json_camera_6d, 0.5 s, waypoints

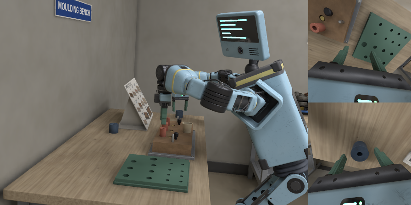R 183 50 2305, -4 98 19, -93 3 -38, 84. L 40 76 1424, -6 98 19, 4 19 -98, 65. Base. Camera 519, 6 -98 -19
{"right": {"position": [0.183, 0.050, 2.305], "rotation": [0.377, 0.193, -0.906, -0.925, 0.034, -0.378], "gripper": 0.084}, "left": {"position": [0.040, 0.076, 1.424], "rotation": [0.998, 0.049, 0.050, 0.040, 0.193, -0.980], "gripper": 0.065}, "base": [0.000, 0.000, 0.000]}

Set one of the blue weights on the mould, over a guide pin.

{"right": {"position": [0.180, 0.080, 2.312], "rotation": [0.383, 0.194, -0.903, -0.923, 0.035, -0.383], "gripper": 0.084}, "left": {"position": [0.040, 0.076, 1.424], "rotation": [0.998, 0.049, 0.050, 0.040, 0.192, -0.981], "gripper": 0.065}, "base": [0.000, 0.000, 0.000]}
